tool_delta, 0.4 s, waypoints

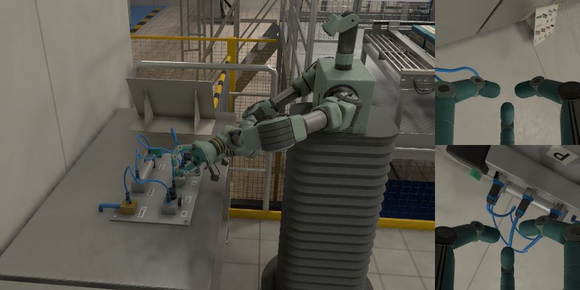R -103 800 1479, -95 23 21, -23 -5 -97, 28, tips 0 -19 132, 26 10 135, -16 10 133. L -130 683 1146, -76 18 -62, 64 6 -77, 23, tips 0 19 132, 17 -9 132, -17 -10 133. Base. Camera 912, 0 46 89, 100 0 0

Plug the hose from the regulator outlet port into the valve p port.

R414452479501500501494t500499500i491500497m500500500 L500500500500500500501t500500500i500500500m500500500 B500500499
